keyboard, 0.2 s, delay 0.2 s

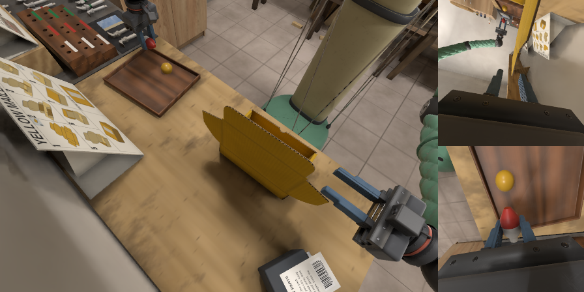R -238 520 695, 0 100 0, -59 0 -81, 34. L 224 346 109, -74 0 67, -66 8 -74, 34. Base. Camera 612, 4 89 46, 100 -5 0

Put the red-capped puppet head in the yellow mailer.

R> d5 r16 s5 e2 x33
